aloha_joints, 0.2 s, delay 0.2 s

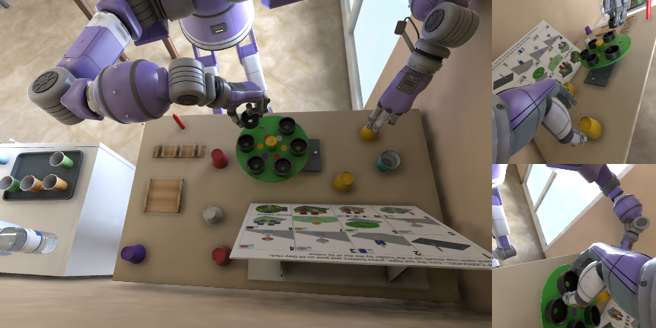R joints 128 36 -84 116 109 -60 -38, 413 28 138, 18 6 -98, -38 93 -1, 39, tips 15 17 124, 24 72 126, 7 71 125, -11 43 55. L joints -24 96 59 103 115 -59 -38, 482 350 101, 0 0 -100, -65 76 0, 60, tips 15 -9 124, 24 -84 126, 6 -85 125, -10 -40 66. Torso joints 313. Camera 782 15 721, -39 -4 -92, 20 97 -13
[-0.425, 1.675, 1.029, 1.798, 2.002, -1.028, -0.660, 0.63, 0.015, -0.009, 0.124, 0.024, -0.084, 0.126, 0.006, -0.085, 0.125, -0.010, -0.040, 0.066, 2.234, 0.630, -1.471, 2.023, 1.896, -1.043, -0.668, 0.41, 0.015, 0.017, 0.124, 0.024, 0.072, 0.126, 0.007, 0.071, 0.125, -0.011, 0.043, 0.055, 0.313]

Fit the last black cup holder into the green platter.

[-0.428, 1.674, 1.027, 1.798, 2.003, -1.024, -0.663, 0.63, 0.015, -0.009, 0.124, 0.024, -0.084, 0.126, 0.007, -0.085, 0.125, -0.010, -0.040, 0.066, 2.198, 0.575, -1.535, 2.050, 1.761, -0.951, -0.552, 0.25, 0.016, 0.037, 0.120, 0.023, 0.061, 0.123, 0.006, 0.062, 0.122, -0.011, 0.043, 0.055, 0.313]
